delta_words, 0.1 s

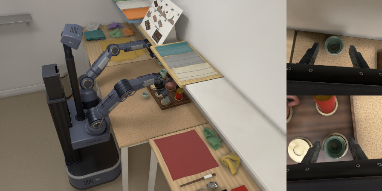R 213 1135 1300, 42 90 14, 34 -1 -94, 65. L 188 1129 1827, 54 82 21, 37 0 -93, 69. Base. Camera 1993, 2 65 76, 100 -3 0

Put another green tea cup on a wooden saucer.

R left 6 up 18 near 2 open 4 L right 5 down 8 away 2 tipaway 0 open 1 B500500500
